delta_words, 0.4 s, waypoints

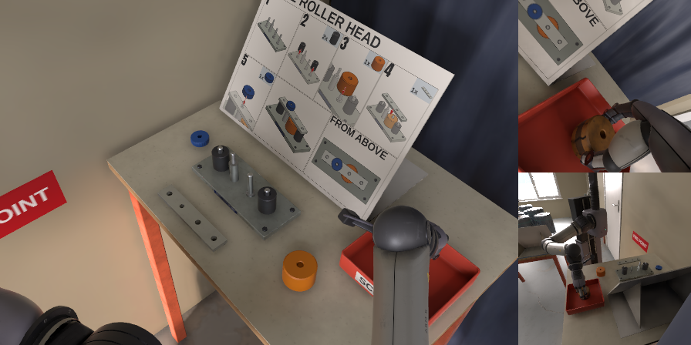R 243 699 436, 0 100 0, 76 0 65, 49, tips 13 9 104, 20 71 105, 5 71 105, -8 36 47. Base. Camera 747, 0 75 67, 100 0 0

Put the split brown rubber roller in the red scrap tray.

R left 1 down 11 tipaway 0 close 15t502522496i499488499m500488498r500500500 B500500500
